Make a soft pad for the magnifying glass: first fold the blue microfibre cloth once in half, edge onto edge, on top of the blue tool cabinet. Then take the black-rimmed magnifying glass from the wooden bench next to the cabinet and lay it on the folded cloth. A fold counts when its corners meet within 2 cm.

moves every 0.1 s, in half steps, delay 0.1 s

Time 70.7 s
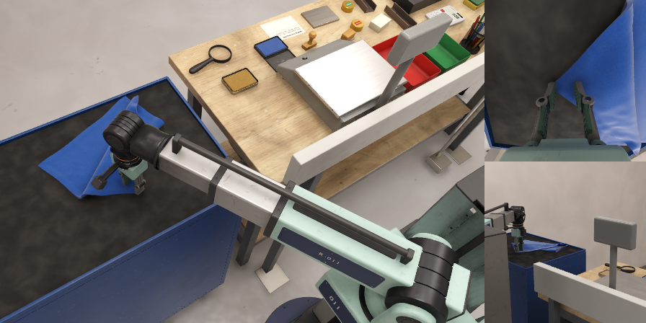C556 R461753398500600499420501560031e483696387

R499504498
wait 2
R498504501
hold
R498506501500500500496
hold
R496506502500500500493
R495504503
R495506503499500498496
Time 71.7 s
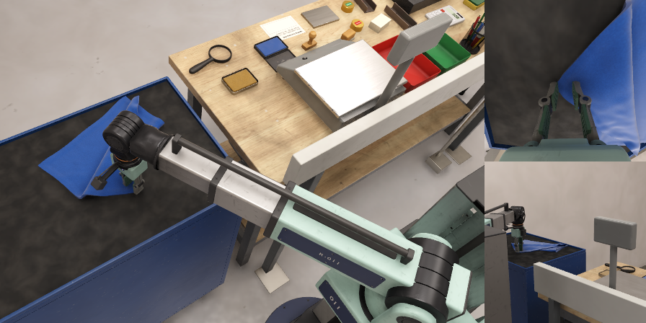C556 R461753398500600499420500560024e483696387

R493506503
R495506503500500500497
R494506505
R495504504500500500496
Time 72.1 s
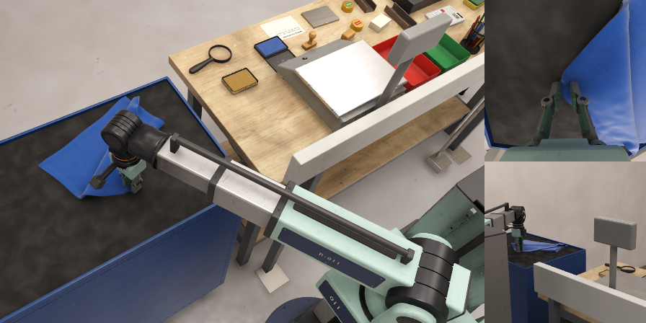C556 R460753398500600499420501560017e482696387

R494506505
R495504503500500500497
R495506503
R495506503500500500497
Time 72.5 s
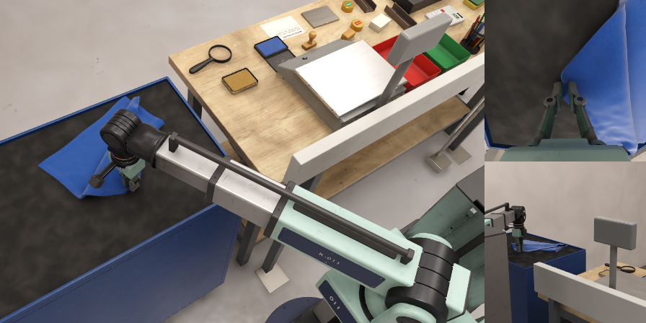C556 R459753399500600499420501560010e481696388

R494506505
R495504504500500500497
R494504505
hold
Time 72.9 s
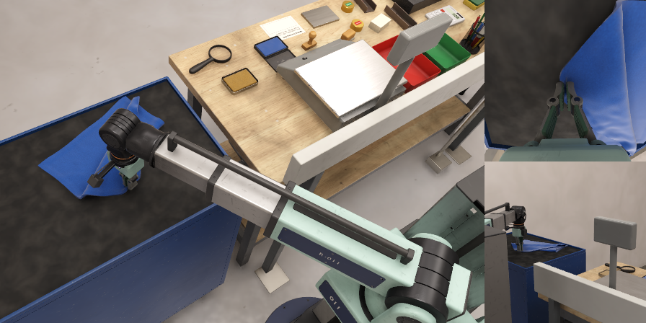C556 R459753399500600499420501560003e481696388

R496506502
hold
R498506501
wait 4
R498496501499498498500
R496490502
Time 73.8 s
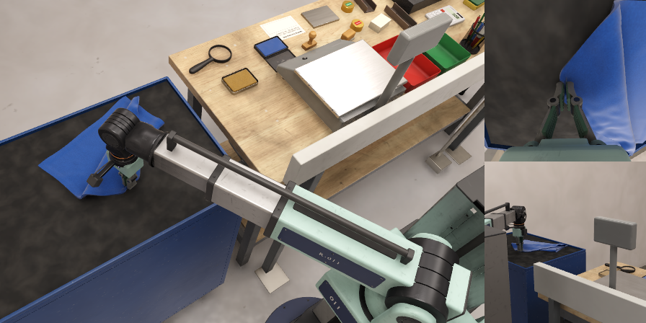C556 R458753400500600499420501560003e480696388

R493484503499496498500
R493476503499496498500
R491470504498494496500
R487466504498494496500
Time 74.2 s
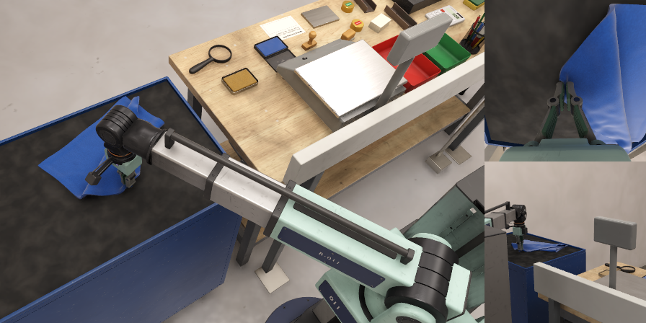C556 R457751400501600498419502559003e479694389

R484464503498492496500
R481462502496490497500
R477462502496488497500
R473462504496486497500
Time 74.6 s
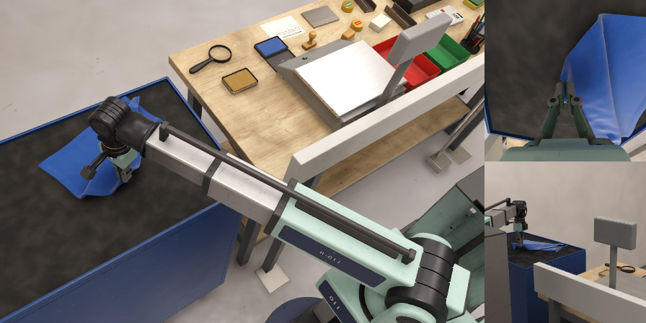C556 R455745401503600497417504555003e476689390

R468462507497484495500
R461462508497482495500
R456464510497480493500
R452470510497478493500
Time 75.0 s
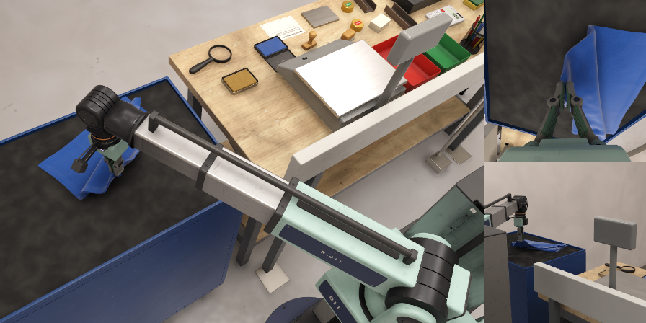C556 R449738402506600496412507547002e467682393

R450474511497476493500
R447480510497476493500
R445484511497476493500
R445488511498476492500
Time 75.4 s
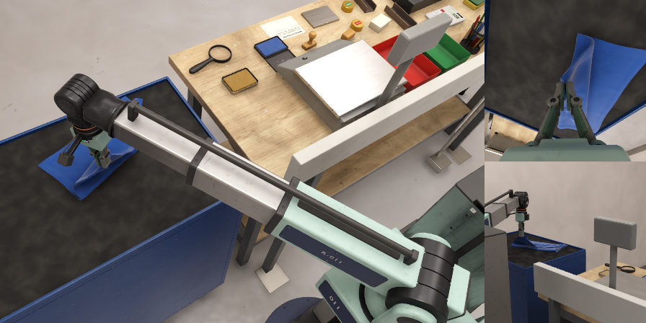C556 R442734403510599495408511537002e459680395

R445492511498476492500
R448496512497476490500
R450500511497476490500
R452504512497476490500
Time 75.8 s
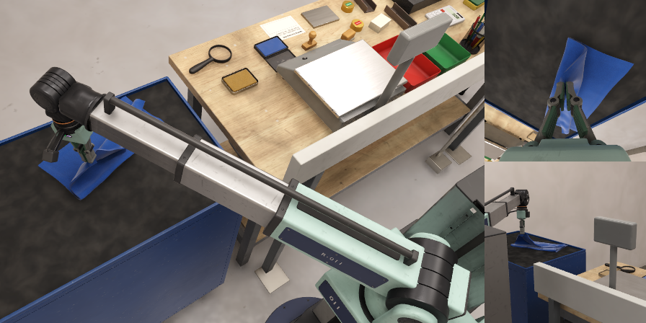C556 R433733405515599495404516524002e448678397

R454508511498478492500
R456512510498480492500
R459514511499482494500
R462514509499482494500
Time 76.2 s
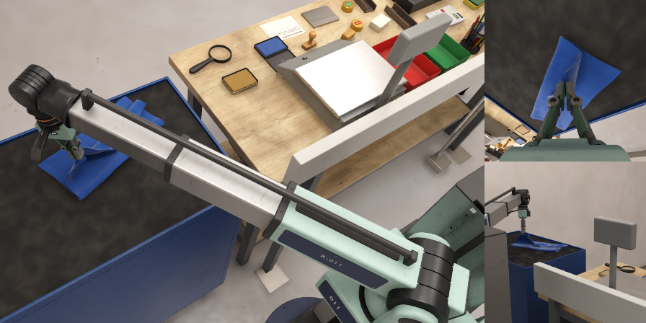C556 R426733407521598496403521511002e437680398

R467512509501484493500
R470510508501486493500
R474508506499488494500
R478506504500490496500
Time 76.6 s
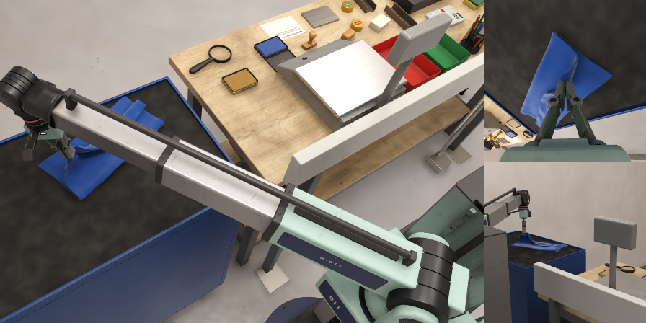C556 R420736409525597498403525502002e429682399

R484504503
hold
hold
hold
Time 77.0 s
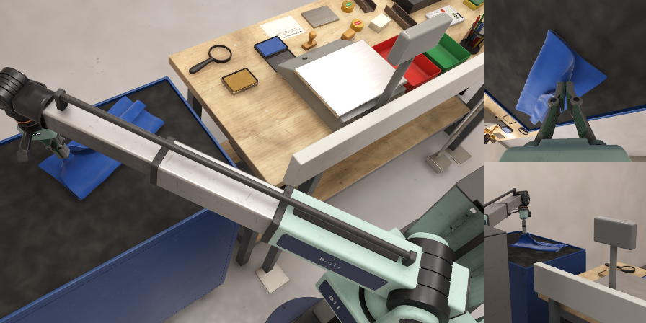C556 R417736409527596499404527498001e425683399

hold
R496500502499498498500
R494502501499494498500
R488504499501490497500
R484506499501488497500
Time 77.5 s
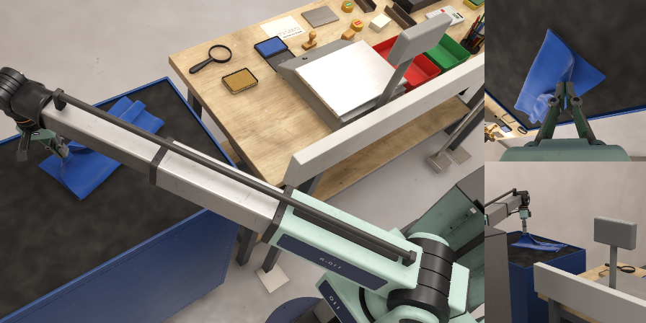C556 R416737409527596500404527496001e425683399

R481506498501486497500
R479508499500484496500
R479508499500482496500
R479510499500482496500
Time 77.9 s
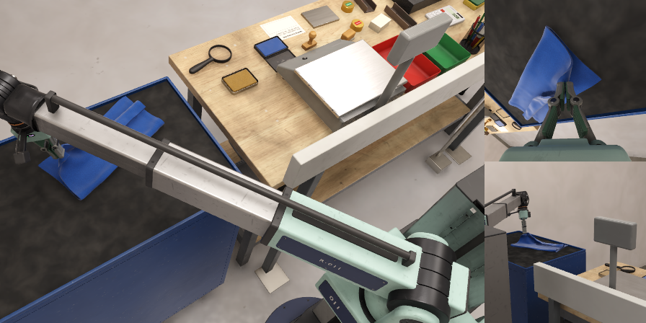C556 R413738409529596502405529489001e421684398

R480510501500482496500
R480510501500482496500
R481510502500484496500
R481510502501484497500
